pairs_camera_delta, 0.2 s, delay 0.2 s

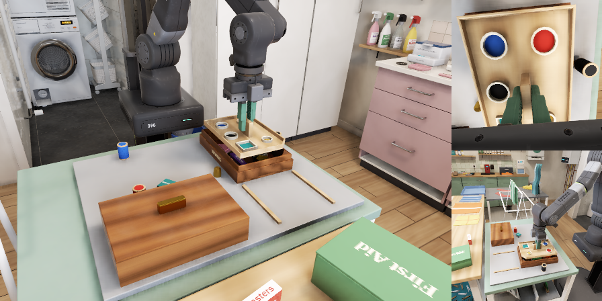R 51 -65 822, -2 88 48, 90 -20 40, 12. Base. Camera 435, 2 -88 -48

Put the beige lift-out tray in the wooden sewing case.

position x=+1 y=+3 z=+0 rotation rx=-1.6 ry=+0.3 rz=-0.6 grip=-5 | base forward=+0 left=+0 turn_left=+0.0
